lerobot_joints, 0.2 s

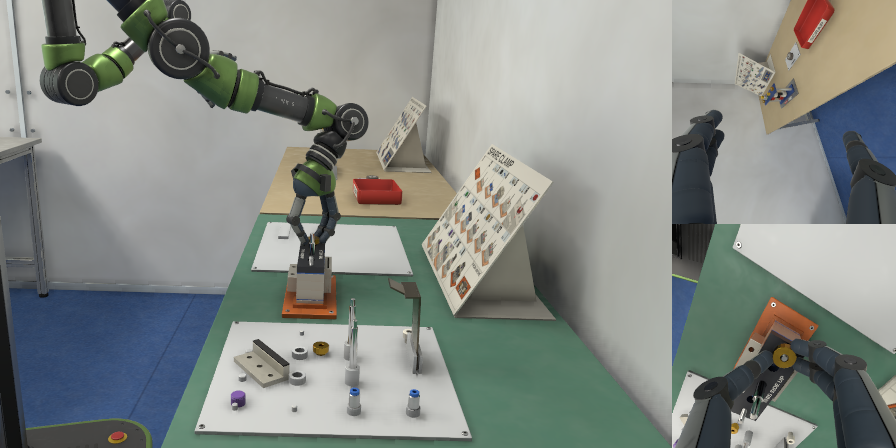R joints -3 35 38 -13 -112 -19, 583 -220 909, 0 0 -100, 93 36 0, 19, tips 0 -20 145, 12 16 147, -12 16 147. L joints 35 -4 130 0 -106 0, 469 491 1169, 71 50 -50, -41 -28 -87, 126, tips 0 75 145, 12 -74 147, -12 -74 147. Torso joints 806. Base. Camera 297 -1366 1282, 27 92 -28, 96 -27 4
{"right_j1.pos": -2.7, "right_j2.pos": 35.5, "right_j3.pos": 38.5, "right_j4.pos": -12.8, "right_j5.pos": -111.9, "right_j6.pos": -19.0, "right_grip.pos": 15, "right_thumb_x.pos": 0.0, "right_thumb_y.pos": -20.1, "right_thumb_z.pos": 145.5, "right_index_x.pos": 11.5, "right_index_y.pos": 16.0, "right_index_z.pos": 147.1, "right_middle_x.pos": -11.5, "right_middle_y.pos": 16.3, "right_middle_z.pos": 146.6, "left_j1.pos": 34.9, "left_j2.pos": -3.8, "left_j3.pos": 130.0, "left_j4.pos": 0.0, "left_j5.pos": -105.8, "left_j6.pos": 0.0, "left_grip.pos": 100, "left_thumb_x.pos": 0.0, "left_thumb_y.pos": 75.2, "left_thumb_z.pos": 145.4, "left_index_x.pos": 11.5, "left_index_y.pos": -74.1, "left_index_z.pos": 146.5, "left_middle_x.pos": -11.5, "left_middle_y.pos": -74.1, "left_middle_z.pos": 146.5, "t1.pos": 805.8, "forward.pos": 0.0, "left.pos": 0.0, "turn_left.pos": 0.0}

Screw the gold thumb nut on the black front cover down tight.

{"right_j1.pos": -3.8, "right_j2.pos": 33.5, "right_j3.pos": 42.9, "right_j4.pos": -18.4, "right_j5.pos": -112.3, "right_j6.pos": -28.2, "right_grip.pos": 20, "right_thumb_x.pos": 0.0, "right_thumb_y.pos": -23.1, "right_thumb_z.pos": 145.5, "right_index_x.pos": 11.5, "right_index_y.pos": 20.0, "right_index_z.pos": 147.1, "right_middle_x.pos": -11.5, "right_middle_y.pos": 20.3, "right_middle_z.pos": 146.6, "left_j1.pos": 34.9, "left_j2.pos": -3.9, "left_j3.pos": 130.0, "left_j4.pos": 0.0, "left_j5.pos": -105.8, "left_j6.pos": 0.0, "left_grip.pos": 100, "left_thumb_x.pos": 0.0, "left_thumb_y.pos": 75.2, "left_thumb_z.pos": 145.4, "left_index_x.pos": 11.5, "left_index_y.pos": -74.1, "left_index_z.pos": 146.5, "left_middle_x.pos": -11.5, "left_middle_y.pos": -74.1, "left_middle_z.pos": 146.5, "t1.pos": 805.8, "forward.pos": 0.1, "left.pos": -0.1, "turn_left.pos": 0.0}
